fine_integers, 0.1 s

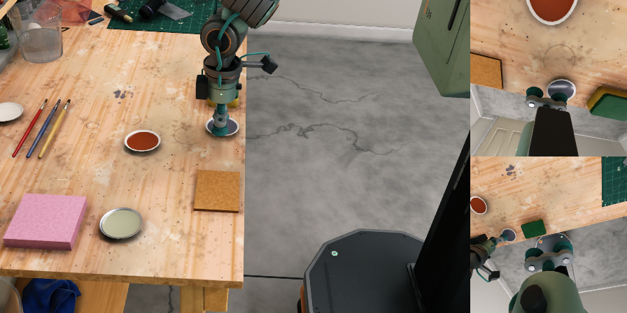R 558 -67 1152, 0 0 -100, 0 -100 0, 40. L 551 156 957, 0 0 -100, 0 -100 0, 40. Camera 534 992 1547, -2 -78 -62, -100 -2 5
55751,-6662,115209,-31408,8,3,4000,55053,15636,95695,-31412,7,11,4000

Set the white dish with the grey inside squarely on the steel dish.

55728,-6641,115223,-31410,8,3,4000,54976,15699,95279,-31417,6,3,0
